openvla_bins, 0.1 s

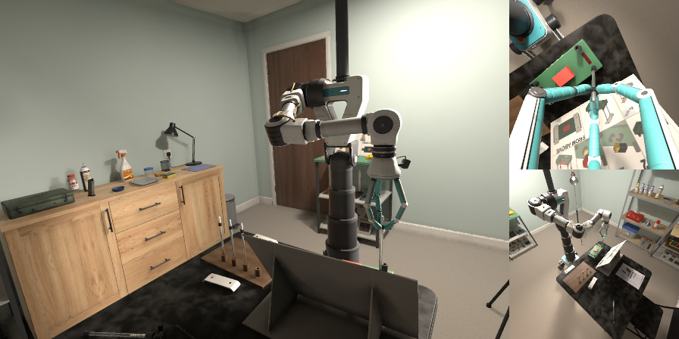R 369 161 757, 8 97 22, -17 23 -96, 9, tips 0 -12 199, 9 5 199, -9 6 198. Camera 1307, -8 -97 -22

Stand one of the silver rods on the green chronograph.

128 130 129 128 128 128 0 128 128 128 128 128 128 128 128 128
